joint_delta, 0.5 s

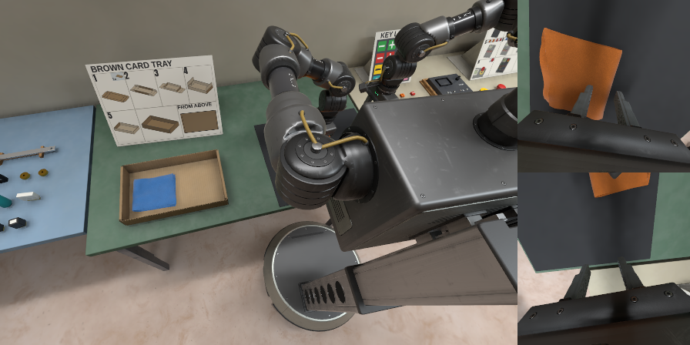R joints 101 22 -122 114 -60 -1 79, 458 -174 912, 0 0 -100, 98 18 0, 50. L joints 84 0 -116 95 -65 -9 105, 441 22 817, 2 0 -100, -98 -19 -2, 40. Torso joints 772. Base. Camera -106 390 1606, 47 -12 -88, -17 -98 4

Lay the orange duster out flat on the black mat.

R500499500498500501499500 L476495488473515485481500 B500500500
